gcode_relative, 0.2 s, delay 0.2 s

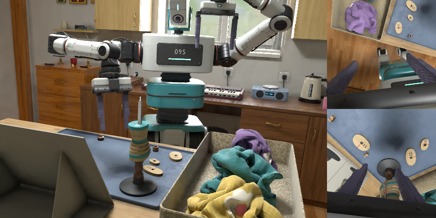R 497 -257 181, 29 10 -95, -33 94 0, 72. L 280 120 455, 0 0 -100, 0 -100 0, 128. Base. Camera 1514 -179 514, -96 8 -25, 7 100 4

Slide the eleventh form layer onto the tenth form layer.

T1 G91 G1 X6.1 Y-8.7 Z-16.3 A0.0 B-0.4 C8.2 S71.9
